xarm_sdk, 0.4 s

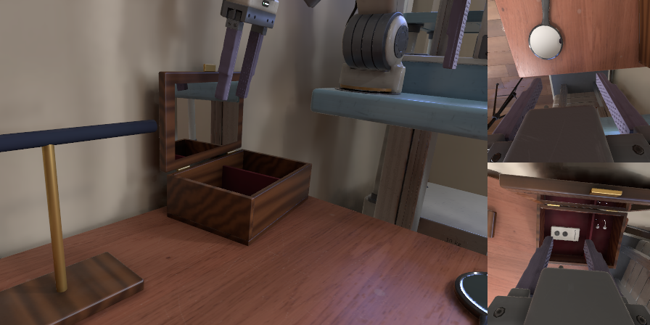R 624 -248 199, 4 -20 -98, -98 -18 -1, 46. L 542 66 262, 0 0 -100, 0 -100 0, 80. Camera 1026 130 249, -73 -63 -28, -67 74 6
right.set_servo_cartesian([624.3, -248.1, 199.1, -179.7, -11.5, -79.7])
right.set_gripper_position(486)
left.set_servo_cartesian([541.8, 66.2, 261.9, -180.0, 0.0, 0.0])
left.set_gripper_position(850)

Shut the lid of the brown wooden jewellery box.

right.set_servo_cartesian([606.4, -300.0, 247.5, -180.0, -20.9, -80.1])
left.set_servo_cartesian([541.7, 66.1, 262.0, -180.0, 0.0, 0.0])
